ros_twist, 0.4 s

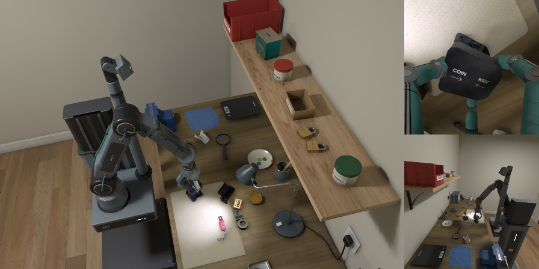R 99 392 77, 0 0 -100, -94 -34 0, 72, tips 0 -41 146, 40 24 146, -37 22 146. Camera 1049 348 1469, -67 9 -74, 21 97 -8

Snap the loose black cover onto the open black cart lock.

twist: {linear: {x: 0.004, y: -0.001, z: -0.067}, angular: {x: 0.00, y: 0.00, z: -0.02}}
gripper: {position: 0.056}
thumb: {thumb_x: 0.000, thumb_y: 0.000, thumb_z: 0.000}
index: {index_x: 0.000, index_y: 0.000, index_z: 0.000}
middle: {middle_x: 0.000, middle_y: 0.000, middle_z: 0.000}
